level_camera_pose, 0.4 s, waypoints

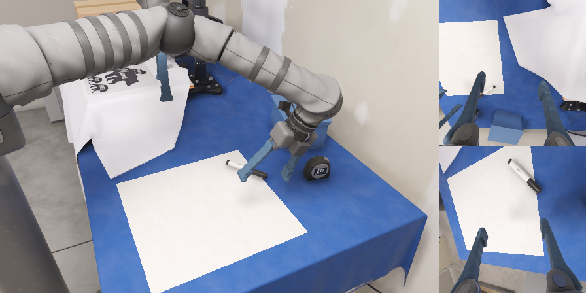R 119 560 649, -38 92 7, 86 33 39, 124. L -154 416 863, 0 100 0, -23 0 97, 124. Camera 664, 0 59 81, 100 -1 0
R530640412462592507586533539124 L461604466500600500477500597124

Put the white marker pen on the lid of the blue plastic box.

R529643440464591520554503584124
